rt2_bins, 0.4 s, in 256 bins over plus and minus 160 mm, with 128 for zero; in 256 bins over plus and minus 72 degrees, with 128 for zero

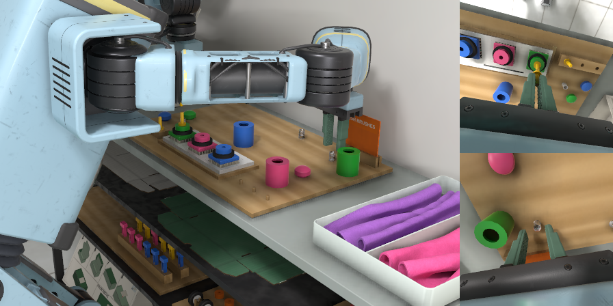R 605 -185 56, 0 0 -100, 0 100 0, 31. L 379 85 146, 0 1 -100, 0 100 1, 6. Base. Camera -385 -1217 612, 52 76 -38, 82 -57 0

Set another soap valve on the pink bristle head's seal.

0 128 128 128 128 128 128 184 131 71 106 128 128 128 254 128 128 128
